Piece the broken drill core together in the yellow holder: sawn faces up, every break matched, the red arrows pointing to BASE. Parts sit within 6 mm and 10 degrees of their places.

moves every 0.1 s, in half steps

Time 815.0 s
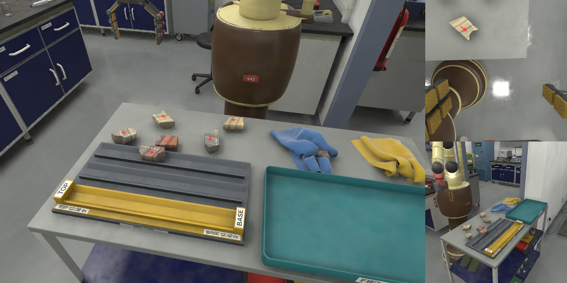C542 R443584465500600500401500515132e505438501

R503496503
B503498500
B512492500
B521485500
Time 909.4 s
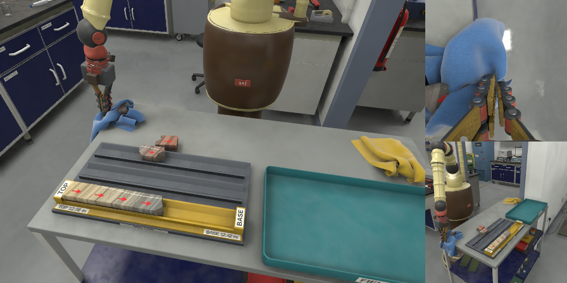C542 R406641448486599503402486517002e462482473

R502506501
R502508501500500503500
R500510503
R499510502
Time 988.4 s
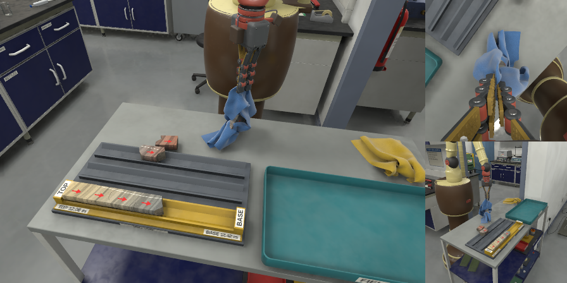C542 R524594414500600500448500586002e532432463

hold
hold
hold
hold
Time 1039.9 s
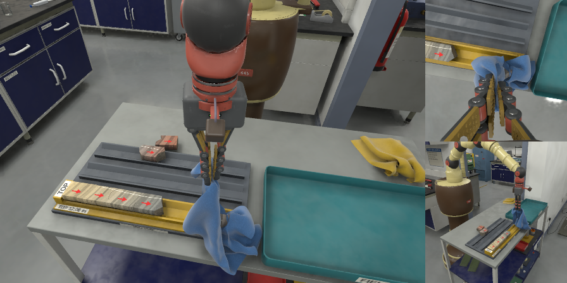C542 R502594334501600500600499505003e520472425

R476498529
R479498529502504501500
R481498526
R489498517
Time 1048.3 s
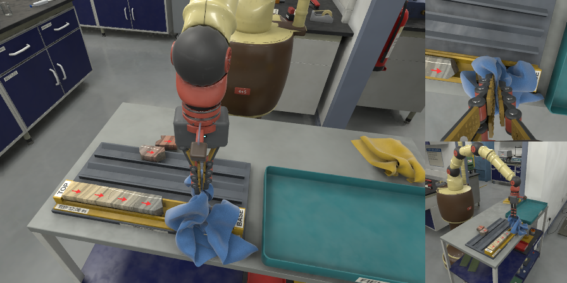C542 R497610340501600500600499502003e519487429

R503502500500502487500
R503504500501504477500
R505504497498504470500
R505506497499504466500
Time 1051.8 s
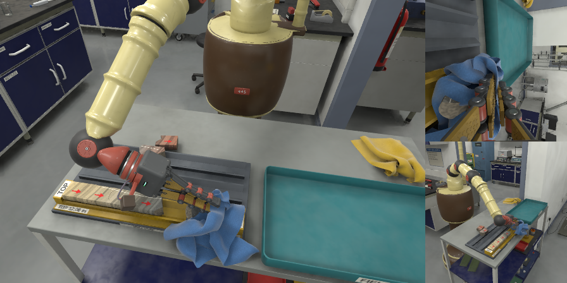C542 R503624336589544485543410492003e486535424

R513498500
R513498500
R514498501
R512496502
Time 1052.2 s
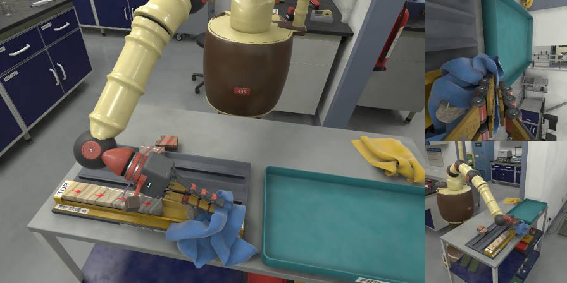C542 R505624336589544485543410492003e487535423

R512496502
R513496500
R513496500
R512496502
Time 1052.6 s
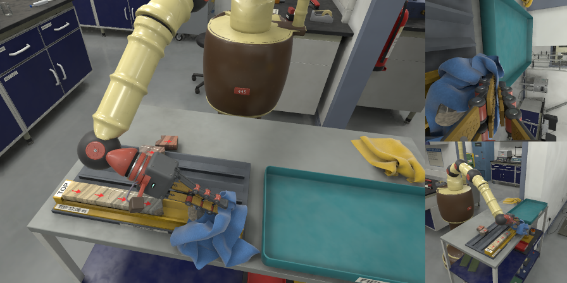C542 R507624336589544485543410492003e488534423

R509496502
hold
hold
hold
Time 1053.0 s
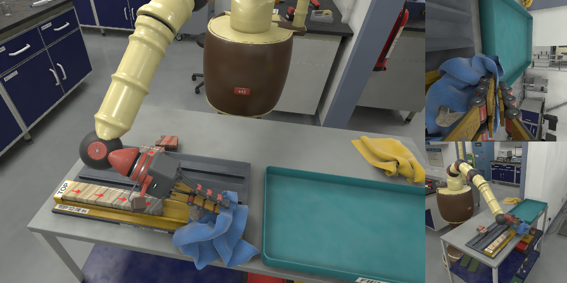C542 R508624336589544485543410492003e488534423

R506498502
R512498502
R513498503
R512498502
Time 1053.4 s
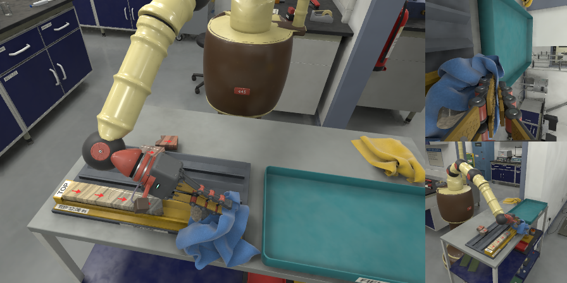C542 R510625336589544485543410492003e489533423

R512498502
R512498502
R509498502
hold
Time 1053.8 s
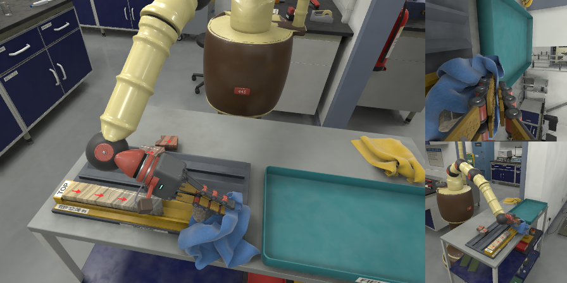C542 R511625335589544485543410492003e490533422

hold
hold
R506496502
R509498502
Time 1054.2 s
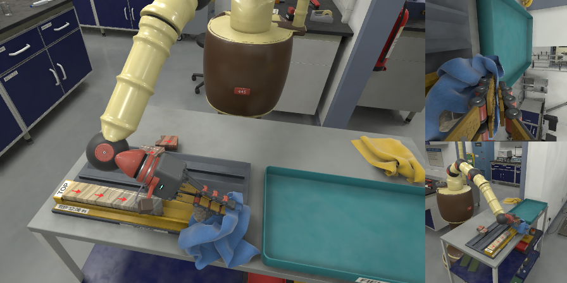C542 R512625335589544485543410492003e490533422

R512498502
R512498502
R510498503
R509498502
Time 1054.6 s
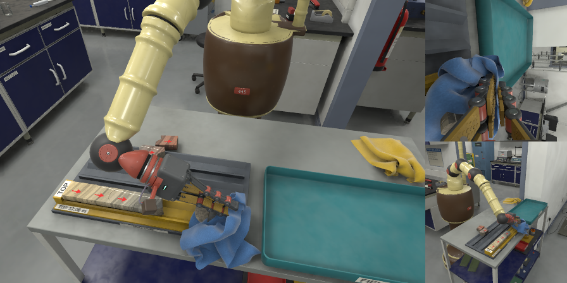C542 R513626335589544485543410492003e491533422

hold
R504496501
hold
hold
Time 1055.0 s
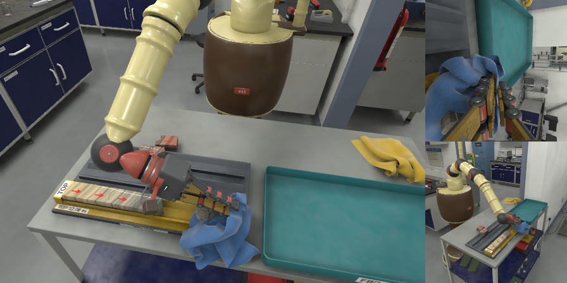C542 R513626335589544485543410492003e491533422

R507496504
R512498502
R514500501
R513500500
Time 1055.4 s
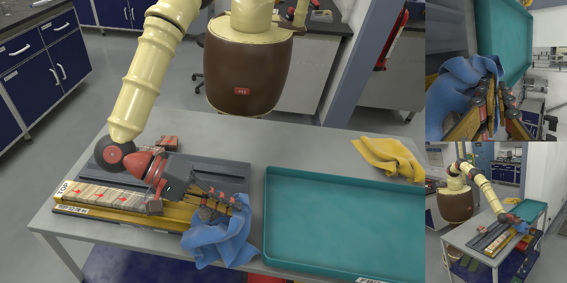C542 R515626335589544485543410492003e492532422

hold
hold
hold
hold
R506498502
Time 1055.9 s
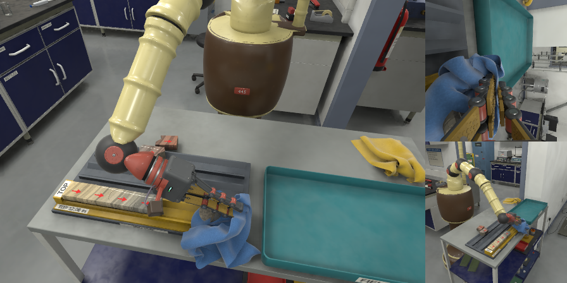C542 R516626335589544485543410492003e492532422

R510500500
R513500500
R512500502
hold
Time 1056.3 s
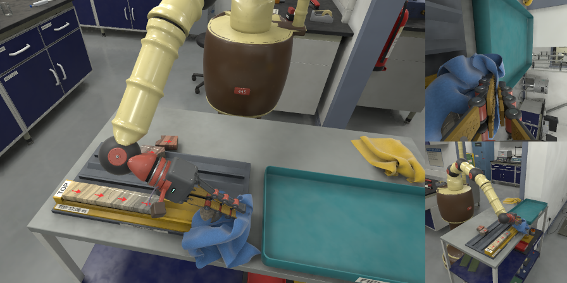C542 R517627335589544485543410492003e493532421

R503498503
hold
hold
hold
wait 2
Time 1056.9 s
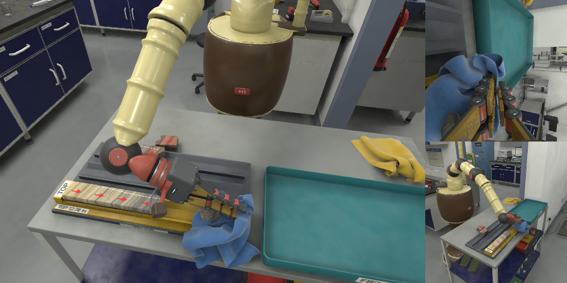C542 R518627335589544485543410492003e493533421

R497488503
R492482504
R486480504
R486482504498498499500
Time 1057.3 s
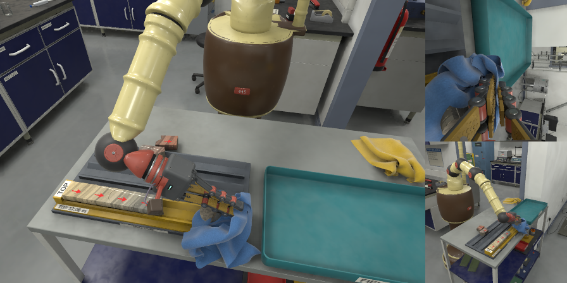C542 R515625335589544485543410492003e492531422

R491486498498492499500
R498492493500486500500
R502496488500482500500
R502498488500482500500
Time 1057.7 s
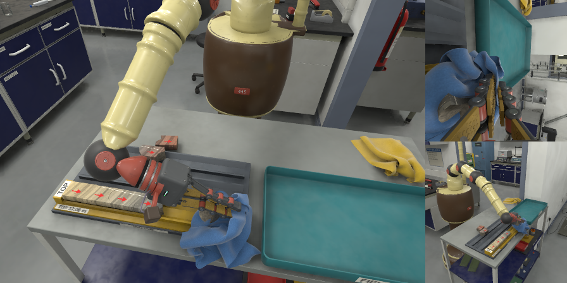C542 R514624333590544494544410497003e492538420

R505502494500486500500
R511504499
R516506503498498499500
R516508503
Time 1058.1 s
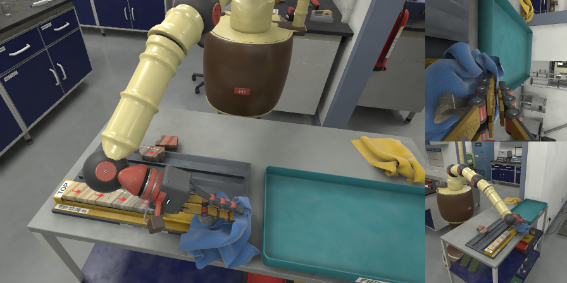C542 R516625332590544499544410499003e493545418

R515510504
R513508503
hold
R505498504
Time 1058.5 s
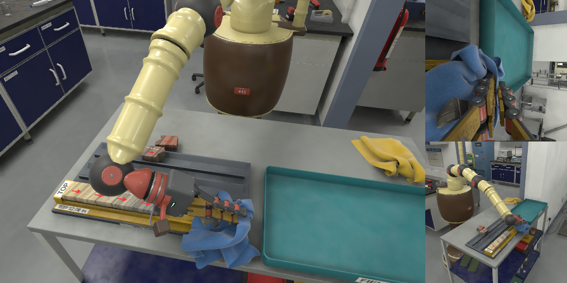C542 R517627332590544499544410499003e494547418

hold
hold
hold
hold
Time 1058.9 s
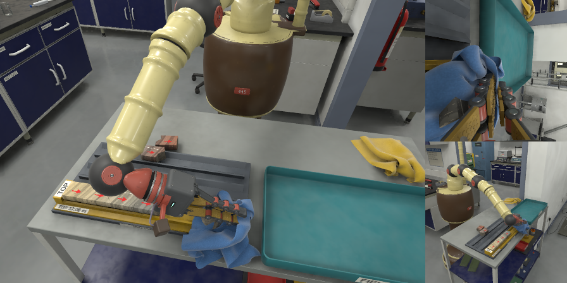C542 R517627332590544499544410499003e494547418

hold
hold
R506496505
R509496505
R510496503
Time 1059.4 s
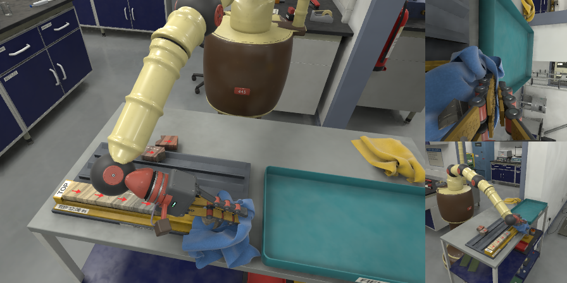C542 R518627332590544499544410499003e494546418

R509498502
hold
R505498504
hold
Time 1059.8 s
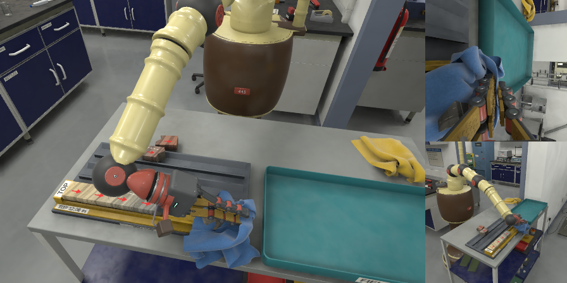C542 R519628332590544499544410499003e495546418

hold
R503496503
hold
R505496504
R509498505
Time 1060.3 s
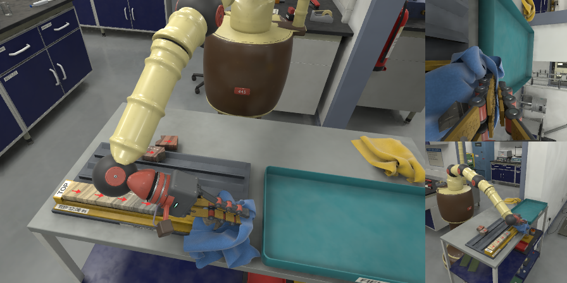C542 R519628332590544499544410499003e495546418

R510498503
R510498503
hold
hold
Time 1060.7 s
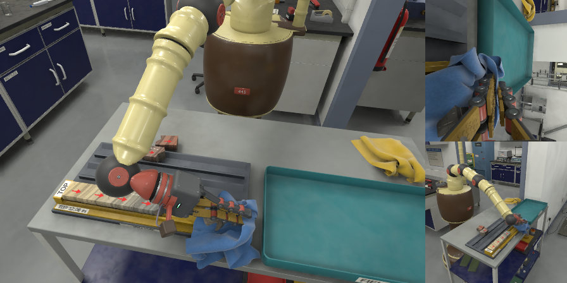C542 R520628332590544499544410499003e495546417

hold
R506496502
R509498502
R510498503
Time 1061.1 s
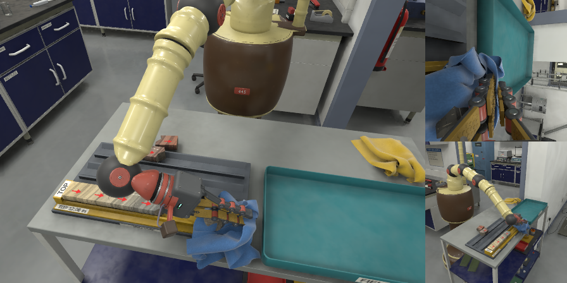C542 R521628331590544499544410499003e496546417

R510498503
hold
hold
R505496504
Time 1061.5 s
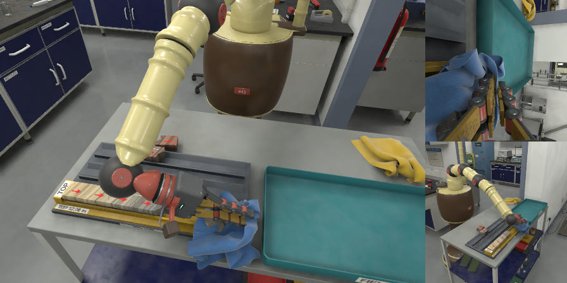C542 R522628331590544499544410499003e496545417

hold
hold
R505496504
R507498504
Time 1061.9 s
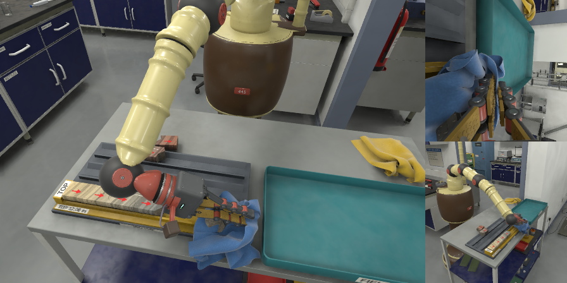C542 R522628331590544499544410499003e496545417

R510498503
R510498503
hold
R506496502
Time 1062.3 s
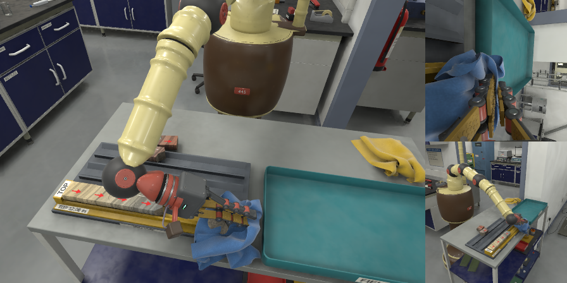C542 R523629331590544499544410499003e497545417

hold
hold
hold
R505498504
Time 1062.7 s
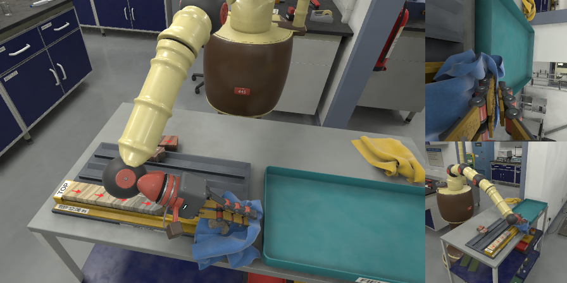C542 R523629331590544499544410499003e497545417

R507500504
R512500505
R512500505
hold
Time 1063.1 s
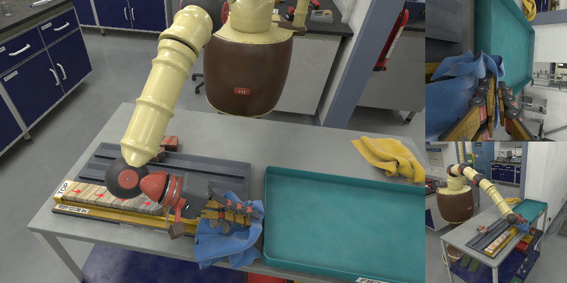C542 R524629331590544499544410499003e498545417

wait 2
R507500504
R510500503
R512502505
R510502503
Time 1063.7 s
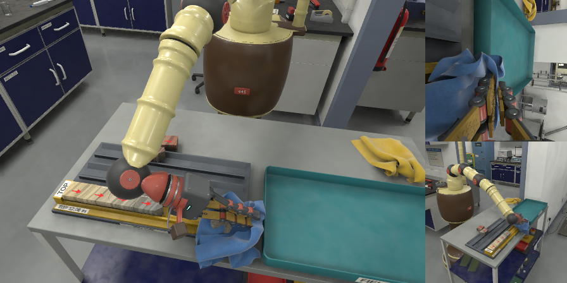C542 R525629331590544499544410500003e498544416

R509502505
hold
hold
R509502505
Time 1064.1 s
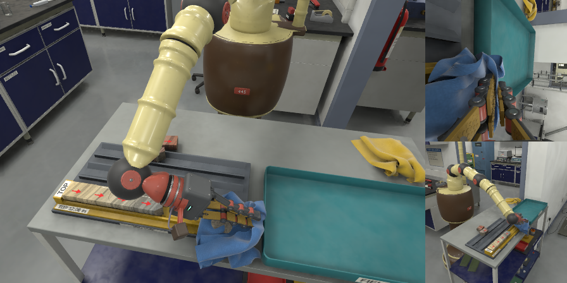C542 R525629331590544499544410500003e498544416

R511504506
R513504506
R513504506
R513504506
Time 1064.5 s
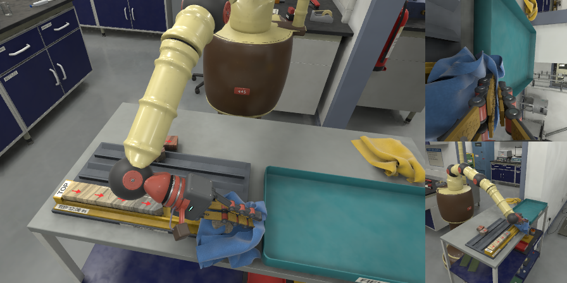C542 R526630331589545499545411500003e499544416

hold
hold
R513504506
R515506507
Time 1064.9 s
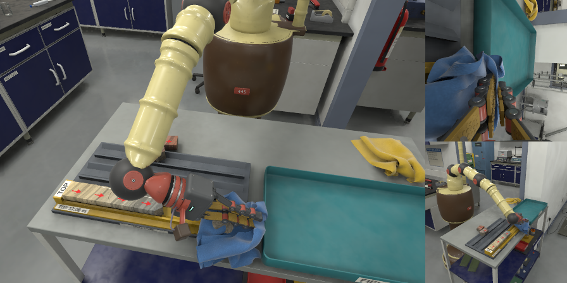C542 R526630331589545499545411500003e499544416

R516508505
R516508505
R515508507
hold
hold
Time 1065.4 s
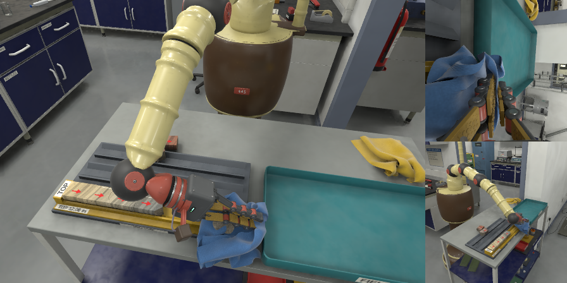C542 R527630331589545499545411500003e499545416

R516508508
hold
R519510508
R519510508
R519510508
hold
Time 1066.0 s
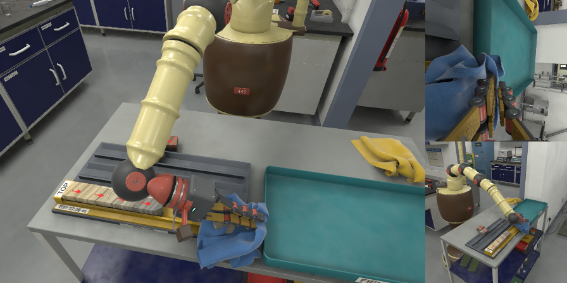C542 R527630331589546500546411500003e500545416

hold
R519510508
R522512508
R524512509
R524512509
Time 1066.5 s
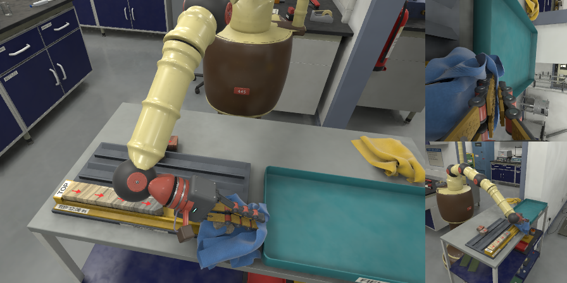C542 R528630330589546500546411500003e500545416

hold
R521512509
hold
hold
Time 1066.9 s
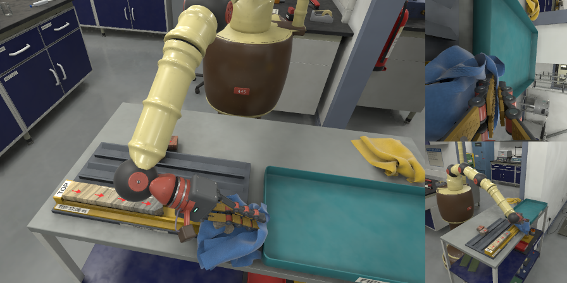C542 R528630330589546500546411500004e500544416

hold
R519512508502504491500
R519510508502504488500
R520508511500504484500
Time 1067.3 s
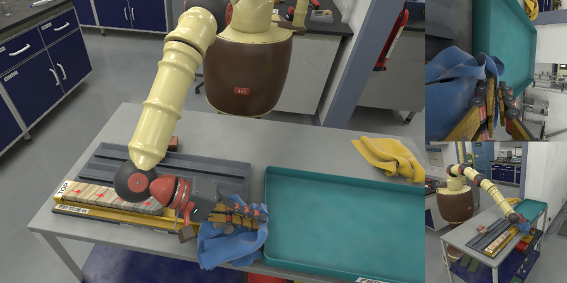C542 R528630330589545500545411500004e500545415

R520508511500506482500
R520508511501506480500
R518510512501506480500
R520512514502504481500
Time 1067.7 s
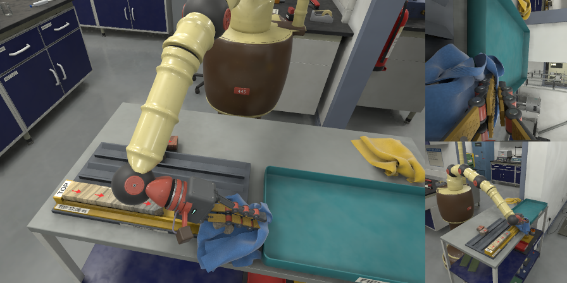C542 R528629330592539499539408501004e499548416

R521512512503506484500
R521514512501506486500
hold
hold
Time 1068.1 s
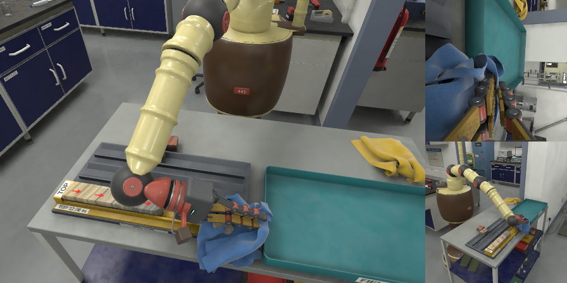C542 R528629330593537498537407501004e499550416

R523516513e503546503
R525516513e506544502
R528516513
R528518513
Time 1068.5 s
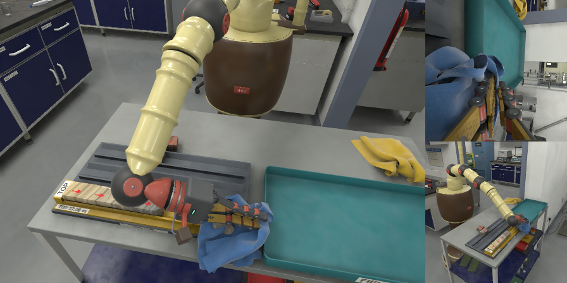C542 R529629330593537498537407501004e499550416

hold
hold
R527516514
hold
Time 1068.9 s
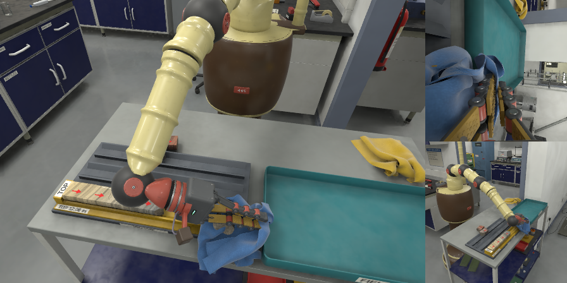C542 R529629330593537498537407501004e499550416

R530516514
R530516514
R530518514
R531518513
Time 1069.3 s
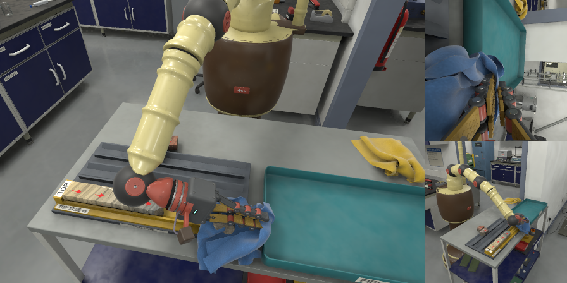C542 R530629330593537498537407501004e500549416

hold
R530516514
hold
hold
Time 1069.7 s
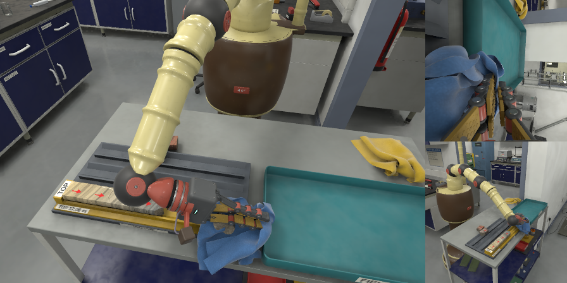C542 R530629330593537498537407501004e500549416

hold
R531516513
R533516514
R534516512
R534516512
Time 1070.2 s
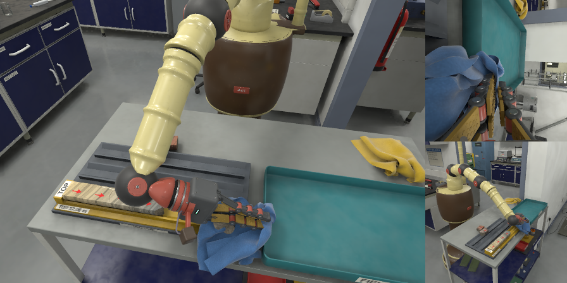C542 R531629330593537498537407501004e500549416

hold
R531516513
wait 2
R532514511
R535514511
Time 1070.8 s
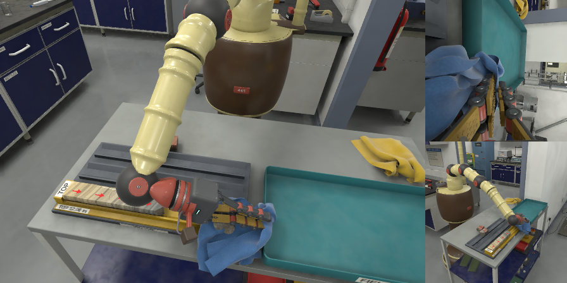C542 R531629330593537498537407501004e500548416

R537514512
R535514511
hold
hold
